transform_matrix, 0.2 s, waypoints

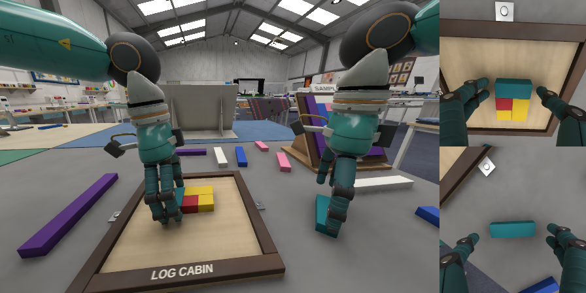R 440 -160 47, 0 0 -100, 91 -42 0, 114, tips 0 -66 146, 12 65 147, -12 65 147. L 431 126 28, 3 -15 -99, 98 21 0, 79, tips 0 49 146, 12 -47 147, -12 -47 147. Base. Camera 201 11 217, 94 11 -33, 11 -99 0
right matrix: 0.424 0.906 -0.004 0.440 0.906 -0.424 0.000 -0.160 -0.002 -0.004 -1.000 0.047; gripper: 0.114; thumb: 0.000 -0.066 0.146; index: 0.012 0.065 0.147; middle: -0.012 0.065 0.147
left matrix: -0.207 0.978 0.034 0.431 0.967 0.209 -0.148 0.126 -0.152 0.003 -0.988 0.028; gripper: 0.079; thumb: 0.000 0.049 0.146; index: 0.012 -0.047 0.147; middle: -0.012 -0.047 0.147
base: 0.000 0.000 0.000

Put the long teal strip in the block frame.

left matrix: -0.207 0.978 0.034 0.431 0.967 0.210 -0.148 0.126 -0.151 0.003 -0.988 0.033; gripper: 0.080; index: 0.012 -0.048 0.147; middle: -0.012 -0.048 0.147
